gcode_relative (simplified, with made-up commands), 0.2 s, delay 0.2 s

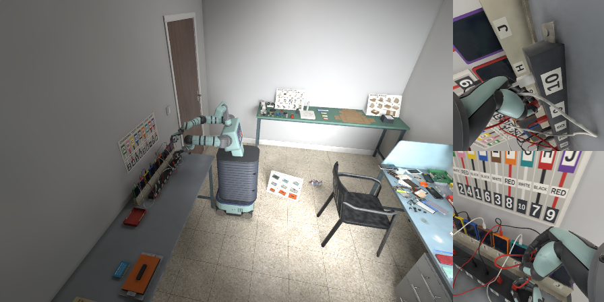R 593 217 1014, 4 58 -81, 100 0 5, 0, tips 15 32 91, 16 43 92, 6 37 56. L 599 227 837, 16 88 -44, -99 11 -13, 2, tips 12 -33 104, 19 -46 105, 3 -48 106. Base. Camera -231 1957 2147, 14 -82 -55, -99 -17 -1

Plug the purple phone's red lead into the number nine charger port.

T1 G91 G1 X0.0 Y0.0 Z0.0 A0.0 B0.0 C0.0 S0.2
T2 G91 G1 X-0.5 Y-0.7 Z-3.9 A0.2 B1.9 C0.0 S0.0
